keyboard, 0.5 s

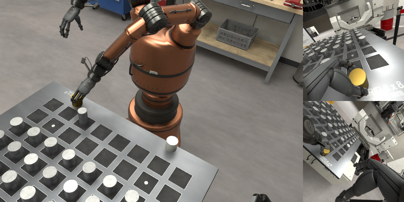R -323 643 1158, 1 100 0, -60 1 -80, 81, tips 13 -10 103, 18 89 104, 3 89 105, -11 90 102. L -285 857 942, -47 87 14, 27 -1 96, 58, tips 13 -3 105, 20 -74 106, 5 -74 105, -9 -34 55. Camera 1808, 5 67 74, 100 -8 0

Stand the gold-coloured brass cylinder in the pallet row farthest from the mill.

L> f11 x13 thumb 0 -1 0 index -1 -1 0 middle 0 2 0 ring 1 0 0
